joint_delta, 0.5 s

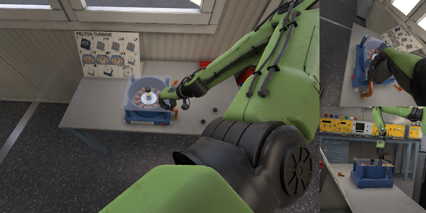R joints -51 109 128 -24 92, 373 -292 175, -2 2 -100, 93 37 -1, 17, tips 16 30 124, 24 62 125, 6 62 125, -10 43 56. Torso joints 742. Base. Head -37 57. Camera 105 -43 743, 43 -33 -84, -61 -80 0

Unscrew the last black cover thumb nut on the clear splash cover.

R499516425692340485t498516494i499492497m500492497r500500500 B500500500
